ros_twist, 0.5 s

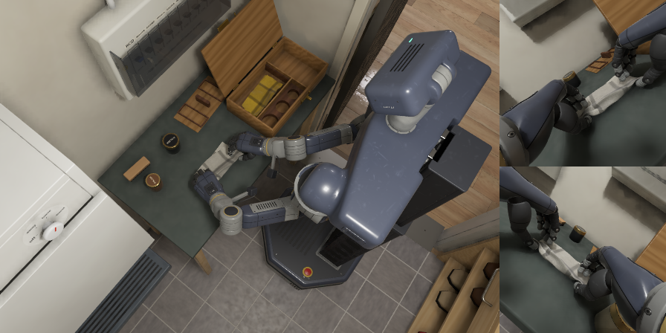R 393 129 876, 33 21 -92, 90 23 38, 20, tips 15 29 124, 21 64 125, 4 65 125, -13 65 122, -27 67 109. L 404 256 875, 32 -24 -92, -90 23 -37, 20, tips 15 -29 124, 21 -64 126, 4 -64 125, -12 -65 121, -27 -67 109. Base. Camera 65 541 2120, 20 -30 -93, -79 -61 3

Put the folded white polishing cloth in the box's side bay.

right_twist: {linear: {x: -0.046, y: 0.001, z: 0.016}, angular: {x: -0.05, y: 0.17, z: 0.00}}
right_gripper: {position: 0.021}
right_thumb: {thumb_x: 0.000, thumb_y: 0.000, thumb_z: 0.000}
right_index: {index_x: 0.000, index_y: 0.000, index_z: 0.000}
right_middle: {middle_x: 0.000, middle_y: 0.000, middle_z: 0.000}
right_ring: {ring_x: 0.000, ring_y: 0.000, ring_z: 0.000}
right_little: {little_x: 0.000, little_y: 0.000, little_z: 0.000}
left_twist: {linear: {x: -0.049, y: -0.001, z: 0.016}, angular: {x: 0.05, y: 0.18, z: 0.00}}
left_gripper: {position: 0.021}
left_thumb: {thumb_x: 0.000, thumb_y: 0.000, thumb_z: 0.000}
left_index: {index_x: 0.000, index_y: 0.000, index_z: 0.000}
left_middle: {middle_x: 0.000, middle_y: 0.000, middle_z: 0.000}
left_ring: {ring_x: 0.000, ring_y: 0.000, ring_z: 0.000}
left_little: {little_x: 0.000, little_y: 0.000, little_z: 0.000}
cmd_vel: {linear: {x: 0.000, y: 0.000}, angular: {z: 0.000}}
